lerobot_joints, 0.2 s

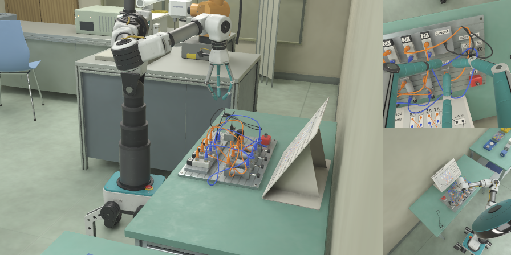R joints 79 75 -61 126 98 -98 9, 469 -336 233, 4 11 -99, 74 67 10, 20, tips 0 -16 199, 14 8 199, -15 8 199. Torso joints 342. Base. Camera 684 -2142 787, -17 92 -36, 98 19 3
{"j1.pos": 78.7, "j2.pos": 74.7, "j3.pos": -61.3, "j4.pos": 126.0, "j5.pos": 97.8, "j6.pos": -98.4, "j7.pos": 9.2, "grip.pos": 12, "thumb_x.pos": 0.0, "thumb_y.pos": -16.3, "thumb_z.pos": 199.1, "index_x.pos": 14.5, "index_y.pos": 8.3, "index_z.pos": 199.1, "middle_x.pos": -14.7, "middle_y.pos": 8.3, "middle_z.pos": 199.5, "t1.pos": 341.8, "forward.pos": 0.0, "left.pos": 0.0, "turn_left.pos": 0.0}

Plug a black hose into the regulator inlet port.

{"j1.pos": 80.0, "j2.pos": 65.9, "j3.pos": -62.0, "j4.pos": 127.0, "j5.pos": 99.0, "j6.pos": -101.8, "j7.pos": 25.8, "grip.pos": 12, "thumb_x.pos": 0.0, "thumb_y.pos": -16.9, "thumb_z.pos": 199.5, "index_x.pos": 14.5, "index_y.pos": 8.2, "index_z.pos": 199.1, "middle_x.pos": -15.2, "middle_y.pos": 9.0, "middle_z.pos": 199.8, "t1.pos": 341.8, "forward.pos": 0.2, "left.pos": 0.1, "turn_left.pos": 0.0}
